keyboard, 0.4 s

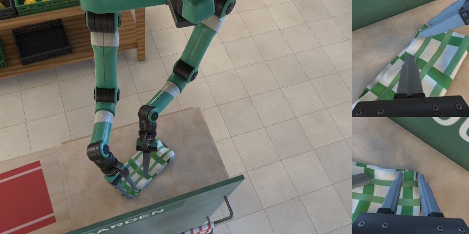R -69 1330 335, 46 81 -37, -63 0 -78, 31. L -16 1331 417, -2 69 -72, -100 0 2, 0. Base. Camera 2488, 7 89 45, 100 -8 0

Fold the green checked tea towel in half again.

R> a3 s3 z14
